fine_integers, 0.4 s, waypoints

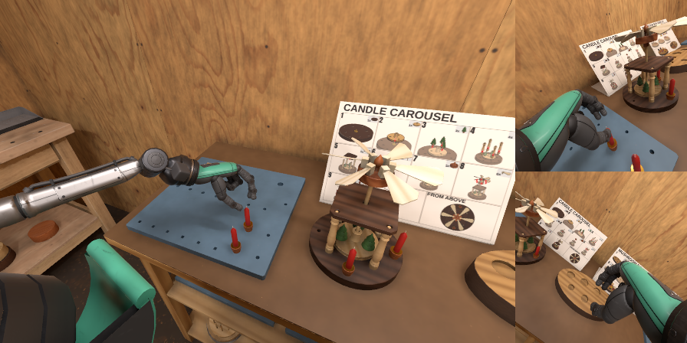R 428 -313 298, 21 13 -97, 91 33 25, 32, tips 15 23 124, 24 71 125, 6 70 125, -10 40 66, -21 39 60. L 420 346 121, 17 -46 -87, -95 18 -27, 26, tips 15 -27 124, 23 -67 125, 6 -68 125, -10 -40 66, -21 -39 60. Base. Head 36 32. Camera 108 53 509, 64 50 -58, 59 -80 -5
42814,-31305,29822,17324,24777,3562,3240,1533,2313,12393,2402,7074,12526,592,7033,12474,-965,4002,6641,-2097,3885,5969,41995,34574,12090,17828,-22875,7161,2583,1526,-2655,12429,2347,-6725,12513,627,-6752,12505,-995,-4043,6587,-2117,-3913,5959,0,0,0,6363,5571

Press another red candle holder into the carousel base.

38787,-39600,33226,17452,24207,3165,3248,1548,2316,12394,2423,7101,12544,589,7035,12470,-968,4005,6645,-2159,3875,5975,42000,34586,12081,17838,-22875,7149,2586,1526,-2656,12425,2418,-6766,12583,625,-6773,12571,-1004,-4080,6583,-2115,-3936,5896,23,7,5,6363,5571
